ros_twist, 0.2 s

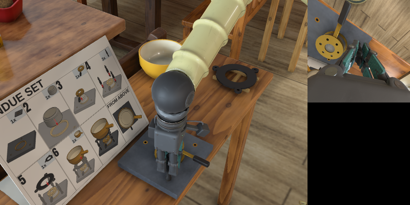R 503 362 85, 0 1 -100, -29 96 1, 14. Camera 216 824 770, 44 -61 -66, -81 -58 0

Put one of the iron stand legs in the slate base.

twist: {linear: {x: 0.000, y: 0.000, z: 0.000}, angular: {x: -0.01, y: 0.02, z: -2.01}}
gripper: {position: 0.000}
